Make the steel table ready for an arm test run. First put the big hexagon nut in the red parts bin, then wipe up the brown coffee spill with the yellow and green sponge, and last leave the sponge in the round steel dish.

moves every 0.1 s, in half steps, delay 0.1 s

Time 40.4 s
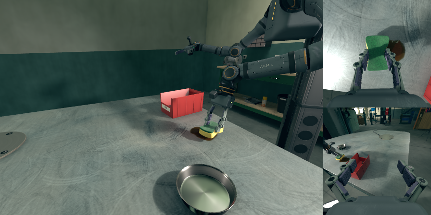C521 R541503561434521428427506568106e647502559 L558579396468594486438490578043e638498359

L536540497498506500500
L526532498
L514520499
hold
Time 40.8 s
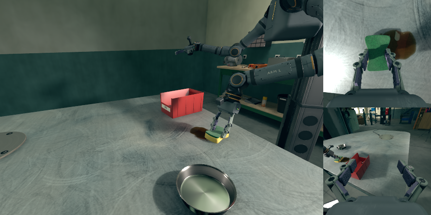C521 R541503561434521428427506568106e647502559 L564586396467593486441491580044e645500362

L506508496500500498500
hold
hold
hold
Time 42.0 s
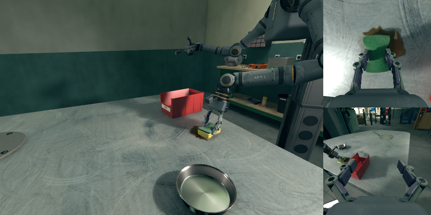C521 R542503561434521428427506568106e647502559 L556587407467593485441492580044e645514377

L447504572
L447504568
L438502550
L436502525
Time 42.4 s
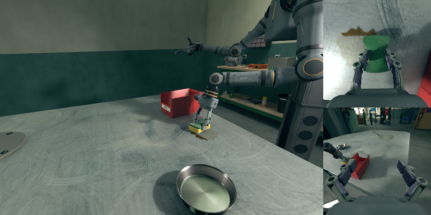C521 R542503561434521428427506568106e647502559 L547587419468593485441492580044e640521393

L451504488
L477504454
L509504432
L534504422
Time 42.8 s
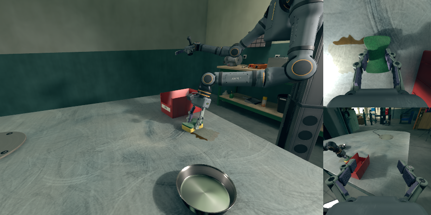C521 R541503562434521428427506568106e647502559 L540587418467593486441492580044e633522396

L548504421
L556504424
R502498498 L556504424
L556506426
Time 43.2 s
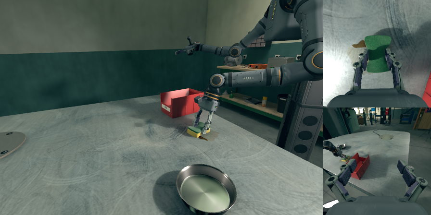C521 R542503561434521428427506568106e647502559 L547587406467593486441491580044e637516382

L553506428
L549506433
L544504441
L536504450
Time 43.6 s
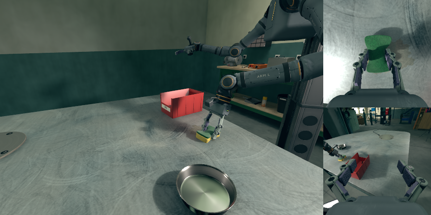C521 R542503561434521428427506568106e647502559 L555587395466593487441490580044e641506368

L526504468
L515504481
hold
R502498498
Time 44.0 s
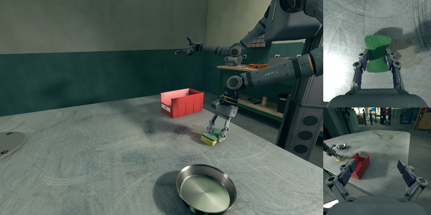C521 R542503561434521428427506568106e647502559 L558587391466593487441490580044e641500361

hold
hold
L497486484500498498500
L488466473500494498500
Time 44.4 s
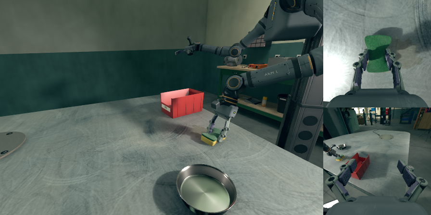C521 R542503561434521428427506568106e647502559 L558587391467593487441491580044e641499361

L471448452500490498500
L453438434500486498500
L438440415500482498500
L427446404500478500500
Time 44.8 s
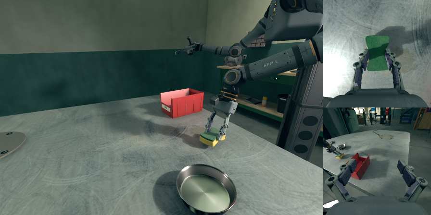C521 R541503561434521428427506568106e647502559 L553579383468594485437491577043e633489353

L424454394500476500500
R504498500 L422458390498476500500
L424462384498478502500
L431466381498478502500
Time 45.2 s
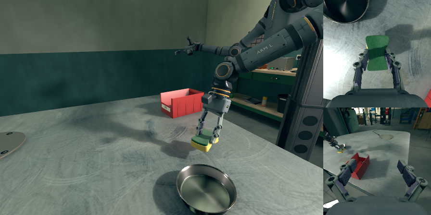C521 R541503561434521428427506568106e647502559 L540572365472594481427492568043e620474349

L441472375498480502500
L455478372498482502500
L475488378
L492498385498494502500
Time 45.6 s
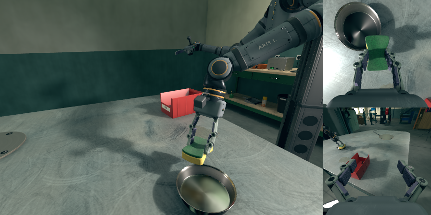C521 R541503561434521428427506568106e647502559 L530568345474594478420492559043e616474350

L505504400
L512508417
L511510437
L509510455
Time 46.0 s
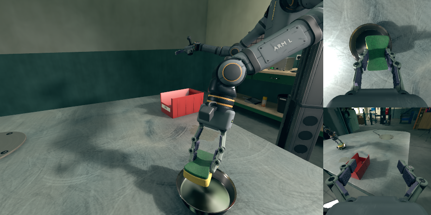C521 R541503561434521428427506568106e647502559 L530569328474594477419491558043e616476351

L508506475
hold
hold
hold
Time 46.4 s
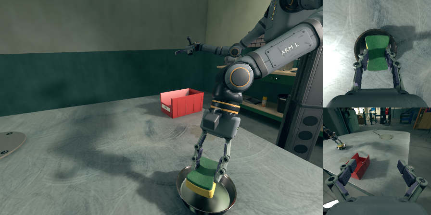C521 R541503561434521428427506568106e647502559 L530571324473594477419491558043e616478352

hold
hold
L502514496
L500530494
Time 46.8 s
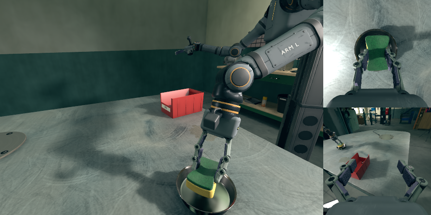C521 R541503561434521428427506568106e647502559 L530571324473593476419492558043e616478352

L500546494
L498548498
L500542500
L502532502
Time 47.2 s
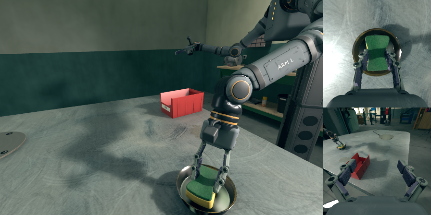C521 R541503561434521428427506568106e647502559 L530578322474594477419492558043e615486357

L504520502
L504512502500500502533
hold
hold
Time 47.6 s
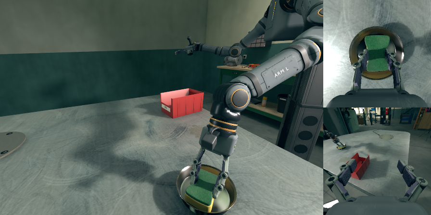C521 R542503561434521428427506568106e647502559 L530582323473593477419491558049e613491360

hold
hold
hold
hold
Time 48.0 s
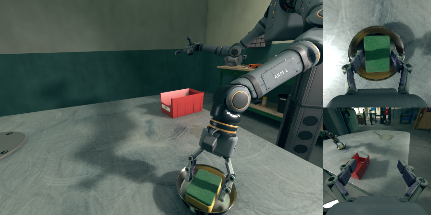C521 R541503561434521428427506568106e647502559 L530582323473593477419491558076e613491361

hold
hold
hold
L504476500
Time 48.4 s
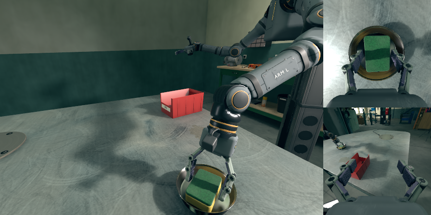C521 R541503561434521428427506568106e647502559 L530582323473593477419491558076e613491361

L502452500500500500504
L500422498
L494406500500500500508
L484404501
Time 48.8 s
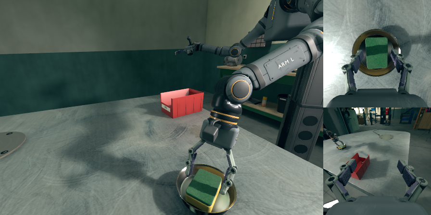C521 R541503561434521428427506568106e647502559 L529575322473593476419491558078e615486356

L472412502502500500508
L466426500
L468442500
L480462499
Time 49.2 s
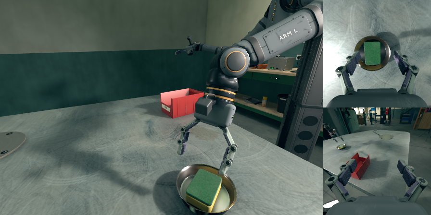C521 R541503561434521428427506568106e647502559 L525561322473593477419491558090e613474352

hold
hold
hold
hold
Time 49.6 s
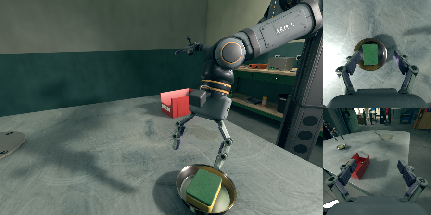C521 R541503561434521428427506568106e647502559 L522558322473593477419491558090e612473352

hold
hold
hold
L504496502
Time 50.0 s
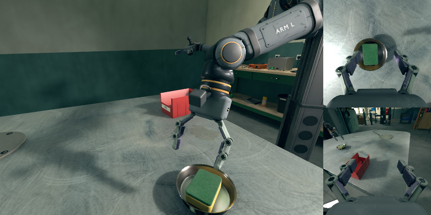C521 R541503561434521428427506568106e647502559 L522558322473593477419491558090e612473352

hold
hold
L504496502
hold
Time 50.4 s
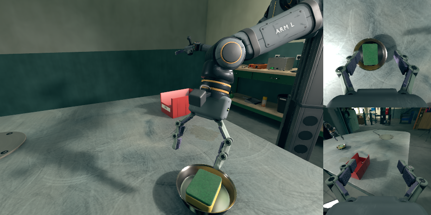C521 R541503561434521428427506568106e647502559 L522558322473593477419491558090e611474352

hold
hold
hold
hold
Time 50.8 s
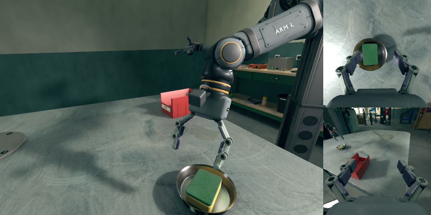C521 R541503561434521428427506568106e647502559 L522558322473593477419491558090e611474352

hold
hold
hold
hold
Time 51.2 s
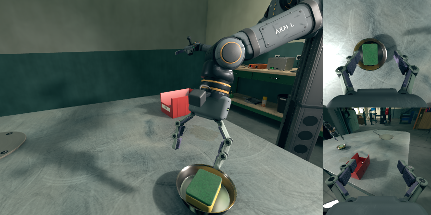C521 R541503561434521428427506568106e647502559 L522558322473593477419491558090e611474352

hold
hold
hold
hold
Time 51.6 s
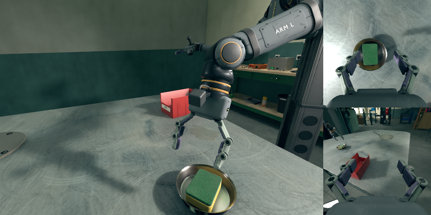C521 R541503561434521428427506568106e647502559 L522558322473593477419491558090e611474352

done
